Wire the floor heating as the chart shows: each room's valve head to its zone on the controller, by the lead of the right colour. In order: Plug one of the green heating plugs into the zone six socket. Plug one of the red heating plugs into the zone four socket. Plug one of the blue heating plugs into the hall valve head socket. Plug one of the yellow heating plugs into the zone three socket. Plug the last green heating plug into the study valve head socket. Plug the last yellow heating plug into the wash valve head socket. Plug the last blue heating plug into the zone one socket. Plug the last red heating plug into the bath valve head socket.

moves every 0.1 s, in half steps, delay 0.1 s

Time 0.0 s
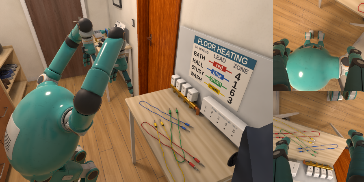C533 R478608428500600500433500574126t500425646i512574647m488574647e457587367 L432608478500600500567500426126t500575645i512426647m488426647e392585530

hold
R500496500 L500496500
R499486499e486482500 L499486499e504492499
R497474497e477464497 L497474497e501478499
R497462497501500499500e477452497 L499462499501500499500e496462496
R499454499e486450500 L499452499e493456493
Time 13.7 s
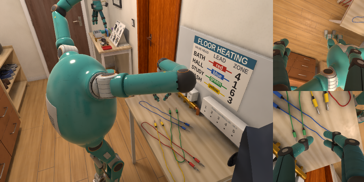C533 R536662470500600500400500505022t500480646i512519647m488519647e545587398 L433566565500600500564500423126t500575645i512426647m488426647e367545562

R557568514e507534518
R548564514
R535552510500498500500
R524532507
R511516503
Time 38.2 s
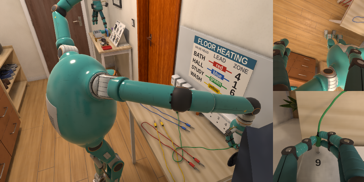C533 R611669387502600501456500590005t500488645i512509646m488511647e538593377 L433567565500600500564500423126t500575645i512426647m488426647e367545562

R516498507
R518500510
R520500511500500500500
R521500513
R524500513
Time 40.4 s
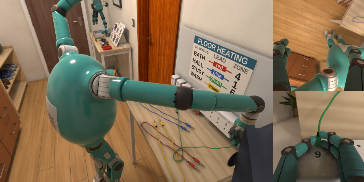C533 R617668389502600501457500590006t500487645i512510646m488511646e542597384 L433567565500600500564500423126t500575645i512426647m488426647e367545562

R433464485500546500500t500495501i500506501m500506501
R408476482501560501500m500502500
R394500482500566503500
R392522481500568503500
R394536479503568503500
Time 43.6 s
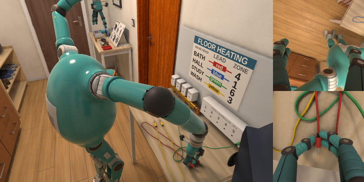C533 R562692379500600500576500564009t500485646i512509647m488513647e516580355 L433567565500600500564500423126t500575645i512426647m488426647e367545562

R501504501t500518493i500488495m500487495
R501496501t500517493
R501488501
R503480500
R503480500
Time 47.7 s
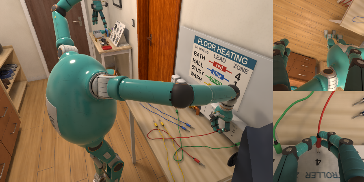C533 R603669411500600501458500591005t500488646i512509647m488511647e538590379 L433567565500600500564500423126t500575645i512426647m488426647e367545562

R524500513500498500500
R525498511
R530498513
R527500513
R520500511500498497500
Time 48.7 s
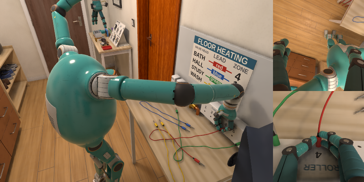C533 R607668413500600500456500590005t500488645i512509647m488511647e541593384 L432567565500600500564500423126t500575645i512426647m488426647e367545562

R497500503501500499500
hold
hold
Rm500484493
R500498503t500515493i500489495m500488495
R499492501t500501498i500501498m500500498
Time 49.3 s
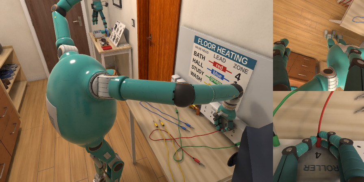C533 R607668413501600500457500590005t500488646i512509647m488511647e541592383 L433567565500600500564500423126t500575645i512426647m488426647e367545562

R492484500500504500500t500493500i500509500m500507500
R475470494500516500500t500492500i500510500m500508500
R453464493500530500500
R434472513500544500500t500497500
R422486541501552501500
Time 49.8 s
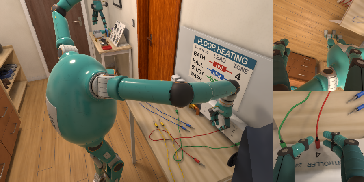C533 R600662412501600500472500596021t500480646i512518646m488518647e537588377 L433567565500600500564500423126t500575645i512426647m488426647e367545562

R420494558501556501500
R424498565500556503500e491482494
R429506568500556503500
R434516569501558501500
R439536561501558501500
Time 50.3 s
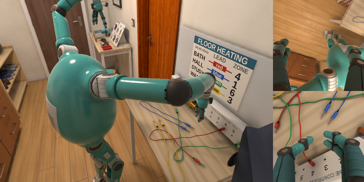C533 R579662429501600500523500597022t500480645i512519646m488519647e533583373 L433567565500600500564500423126t500575645i512426647m488426647e367545562

R448556552501558501500
R461572537501552501500
R470576524500544500500
R480560514500532500500
R486538511501520501500
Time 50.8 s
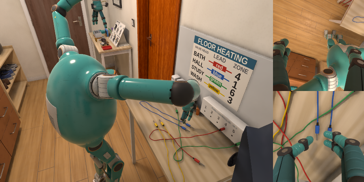C533 R567679440500600500565500576022t500480645i512519646m488519647e537588378 L433567565500600500564500423126t500575645i512426647m488426647e367545562

R493518507501510501500
hold
hold
hold
R499522499t500502500i500499500m500498500
R497544497499500499500t500506498i500495499m500494498
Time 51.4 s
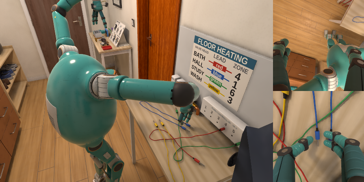C533 R566682441500600501570500571022t500480645i512519646m488519647e539590380 L433567565500600500564500423126t500575645i512426647m488426647e367545562

R497552497t500502499i500498499m500497499
R500544497t500499500i500499500m500501500e509514514
R499526499t500498501i500501501m500502501
hold
Rt500502500i500499500m500499500
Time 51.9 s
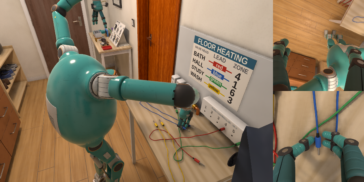C533 R566692441500600500570500571017t500482644i512516646m488516646e541593383 L433567565500600500564500423126t500575645i512426647m488426647e367545562

Rt500507498i500495499m500494499
Rt500512496i500491497m500490497
Rt500511496i500491497m500490497
Rt500509497i500493498m500491497
hold
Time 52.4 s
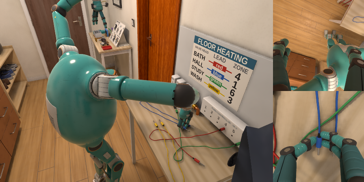C533 R566692441501600500570499572007t500488643i512512645m488513645e541594383 L433567565500600500564500423126t500575645i512426647m488426647e367545562

Ri500493498
Rt500509496m500491497
Rm500490497
hold
R497502497
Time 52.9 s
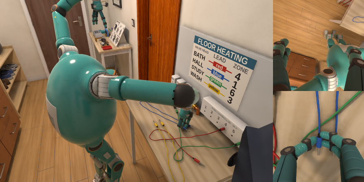C533 R566692441501600500570499572007t500488643i512511645m488513645e541594383 L433567565500600500564500423126t500575645i512426647m488426647e367545562

R497494497
R499486499
R501478501
R500480500
R500488500
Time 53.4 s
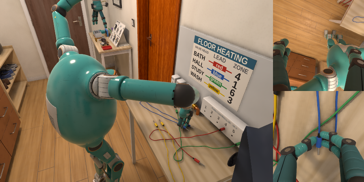C533 R565690441501600500570500571007t500488643i512511645m488513646e540592382 L433567565500600500564500423126t500575645i512426647m488426647e367545562

hold
hold
hold
R499480507500492500500t500513494i500490496m500487495
R496456518500482500500t500514494i500489496
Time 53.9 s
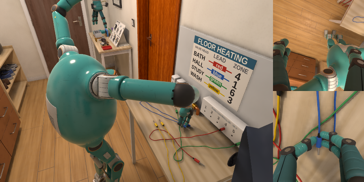C533 R565688441500600500569500572006t500488643i512511645m488513646e540592381 L433567565500600500564500423126t500575645i512426647m488426647e367545562

R493434533500472500500m500487495
R489424548500462500500t500515493i500489495
R480434571500454500500
R475452591500452500500e523490562
R472476602499454501500
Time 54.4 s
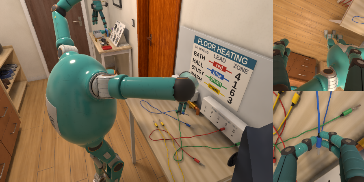C533 R562671454501600501542499591006t500489644i512511645m488513646e541588385 L433567565500600500564500423126t500575645i512426647m488426647e367545562

R472494602499456501500
R469504605500458500500
R471504609501458499500
R471504609500458500500
R468504606500458500500e505512600
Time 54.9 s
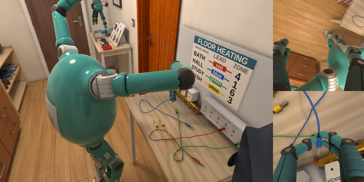C533 R554669483500600500501500600006t500489644i512510645m488513646e547590409 L433567565500600500564500423126t500575645i512426647m488426647e367544562

R469504605501458499500e497508599
R479502600501460499500
R503500593500460500500
R526500582500464500500
R536500555501476499500
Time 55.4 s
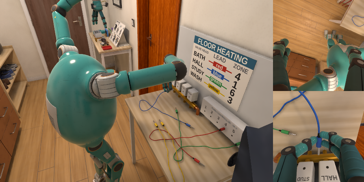C533 R550670510500600500463500593006t500489644i512510645m488513646e546595436 L433566565500600500564500423126t500575645i512426647m488426647e367545562

R534498528501488499500
R521498510
hold
hold
hold
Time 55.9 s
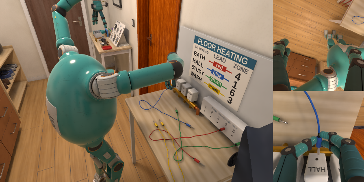C533 R555670516500600500456500590006t500489644i512510645m488513646e543597444 L433567565500600500564500423126t500575645i512426647m488426647e367545562

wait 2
R507494499
R511490497501502499500
R508492497
R501498499500502500500
R500500500
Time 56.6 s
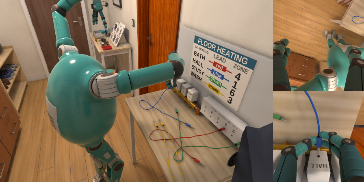C533 R557668516501600501457500590006t500489644i512510645m488513646e544596443 L433567565500600500564500423126t500575645i512426647m488426647e367545562

hold
R501500501
R506500503
R511500506499498501500
R514500506
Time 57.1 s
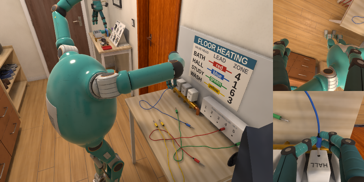C533 R558668516501600501457500590006t500489644i512510645m488513646e543597444 L433567565500600500564500423126t500575645i512426647m488426647e367545562

R516500504
hold
hold
hold
hold
R510498504500502500500
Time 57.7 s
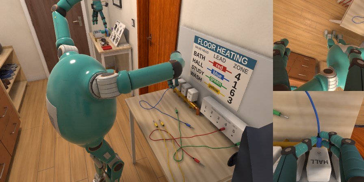C533 R560668517500600500456500590005t500489644i512510645m488513646e543598445 L433567565500600500564500423126t500575645i512426647m488426647e367545562

R518498507
R520500506500502500500
R525500506
R530500507501502499500
R530500507m500486494
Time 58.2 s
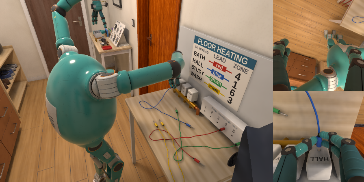C533 R563668518500600500457500590005t500489644i512510645m488513646e542599448 L432566565500600500564500423126t500575645i512426647m488426647e367545562

R530498507500504497500
R528498506
hold
hold
R510500499t500509496i500493497m500490496
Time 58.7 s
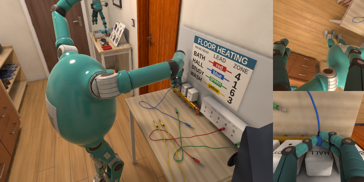C533 R567668520499600499458500591004t500490643i512510645m488513646e540600451 L432567565500600500564500423126t500575645i512426647m488426647e367545562

R506502497t500504499i500496499m500493498e501490493
R500502494501502499500t500500501i500499500m500496499
R494500494
R494502494t500502499m500494498
Rt500504498i500496499m500493498
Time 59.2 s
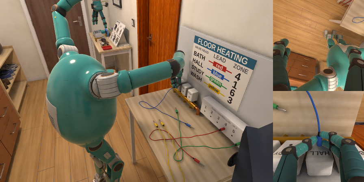C533 R566668519500600500459500591006t500489645i512511645m488514647e541598450 L433567565500600500564500423126t500575645i512426647m488426647e367545562

Rt500505498m500492498
hold
Rt500503499i500498500m500494498
R500502497t500501500i500499500m500496498
R500500497t500496501i500504501m500500499
R500498497500500500500t500491501i500509501m500505500
R497492497t500491501i500509501m500506500
R487480493500492500500m500505500
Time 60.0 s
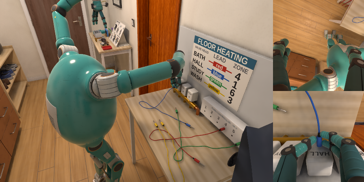C533 R566668519500600500459500591012t500485645i512513646m488515647e541598449 L433567565500600500564500423126t500575645i512426647m488426647e367545562

R473470485500482500500t500498500i500502500
R462470462500468500500m500501500
R456474436500454500500
R456484417500446500500e521474408
R460496407499444501500e515480405
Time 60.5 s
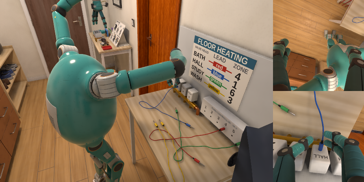C533 R558661511501600501439500579022t500480645i512519647m488520647e545593437 L433567565500600500564500423126t500575645i512426647m488426647e367545562

R466512404499444501500m500499500e510490405
R467524405499446501500
R466536404499446501500
R466540407499446501500
R467542408499448501500
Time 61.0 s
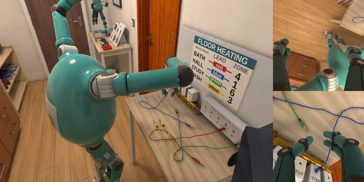C533 R548665485501600501408500538022t500480645i512519647m488519647e547590412 L433567565500600500564500423126t500575645i512426647m488426647e367545562

R469542412499448501500
R473540414499448501500
R474536412499450501500e479494431
R474534415500452500500
R474530421500454500500
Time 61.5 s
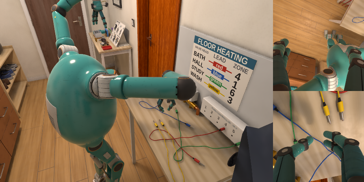C533 R540676461500600500401500490022t500480645i512519647m488519647e543591390 L433567565500600500564500423126t500575645i512426647m488426647e367545562

R481522439500466500500
R487516459499478501500
R493510479499488501500
hold
hold
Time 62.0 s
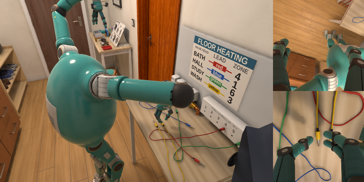C533 R536682446500600501407500462022t500480645i512519647m488519647e538590379 L433567565500600500564500423126t500575645i512426647m488426647e367545562

R497522503499502499500t500501500i500499500m500499500
R496544504t500504499i500496499m500496499
R497550503t500501500i500499500m500499500
R501542501
R500526500
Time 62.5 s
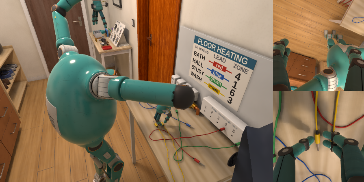C533 R535689447500600500407500463018t500482645i512517646m488517646e540594382 L433567565500600500564500423126t500575645i512426647m488426647e367545562

hold
hold
hold
Rt500504500i500496500m500496500
hold
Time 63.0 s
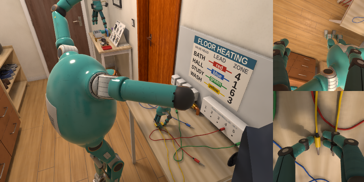C533 R535692447500600500407500463018t500481645i512517646m488517646e541596382 L433567565500600500564500423126t500575645i512426647m488426647e367545562

Rt500505500i500495500m500496500
Rt500505500i500496500m500496500
Ri500496500m500496500
Rt500501500i500495500m500501500
Ri500495500m500501500
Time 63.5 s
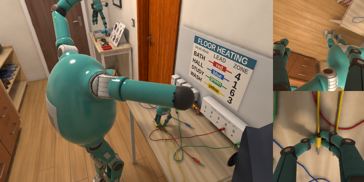C533 R536692447501600500407501463010t500485646i512511646m488513647e541596382 L433567565500600500564500423126t500575645i512426647m488426647e367545562

Rt500502500i500500499m500499500
Rt500507497i500498498m500494498
R499500499t500513495i500494497m500491497
R500492497t500516493i500490496m500489496
R503482500t500514494
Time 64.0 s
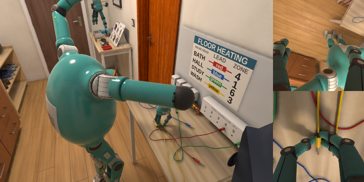C533 R535692447500600500407500463007t500487645i512510646m488512646e541596382 L433567565500600500564500423126t500575645i512426647m488426647e367545562

R504478501
R503484500
R500492500
hold
R500500500
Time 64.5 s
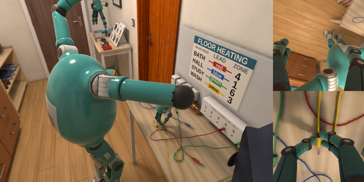C533 R536688447500600500407500463006t500487645i512509646m488512646e540594381 L433567565500600500564500423126t500575645i512426647m488426647e367545562

hold
R504492496500506500500t500517492i500487495m500486494
R513476493500518500500i500487494
R525458486500534500500t500518491m500485494
R544444476500548500500i500487494
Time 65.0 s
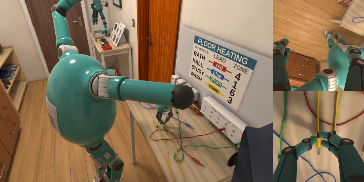C533 R538684446500600500404500472006t500488645i512509646m488512646e539592380 L433567565500600500564500423126t500575645i512426647m488426647e367545562

R558444467500558500500
R568452463500562500500
R576466457500564500500
R583476453500564500500
R586486450500564500500
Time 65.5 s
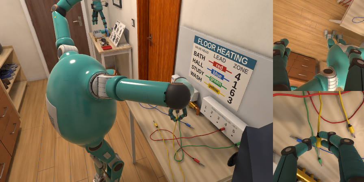C533 R556672436500600500404500528005t500488645i512509646m488512646e533585371 L433567565500600500564500423126t500575645i512426647m488426647e367545562

R589494450500564500500
R586496453500562500500e504496507
R582492457499562499500e507500510
R581490467499558499500e513508516
R579492474500554500500e518510524
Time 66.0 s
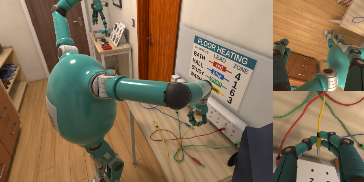C533 R579669423500600500437500577005t500488645i512509646m488512646e532585371 L433567565500600500564500423126t500575645i512426647m488426647e368545562

R572490487501542499500
R549500496499524499500
R530500504499508499500
hold
hold
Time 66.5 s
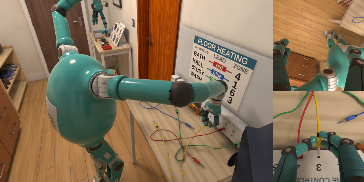C533 R593668421500600500459500591005t500488645i512509646m488512647e537588377 L433567565500600500564500423126t500575645i512426647m488426647e367545562

hold
hold
hold
hold
R507502501500502500500
R514504506
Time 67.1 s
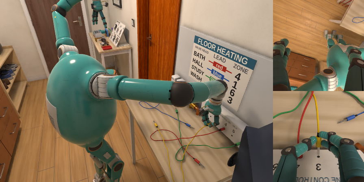C533 R594668421500600500459500591005t500488645i512509646m488512647e537588378 L433567565500600500564500423126t500575645i512426647m488426647e367545562

R517504508
R516502507
R508500503
hold
hold
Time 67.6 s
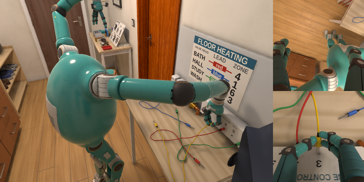C533 R597669423500600500459500591005t500488645i512509646m488512647e539589380 L433567565500600500564500423126t500575645i512426647m488426647e367545562

R501500501
R506500503
R513498507
R520498508
R523500508
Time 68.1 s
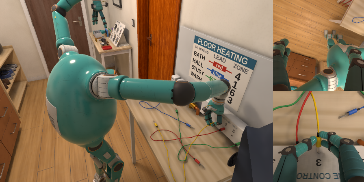C533 R598669423500600500459500591005t500488645i512509646m488512647e540590382 L433567565500600500564500423126t500575645i512426647m488426647e367545562

R525500508
R524500507
R527498510
R528500511
R523500511
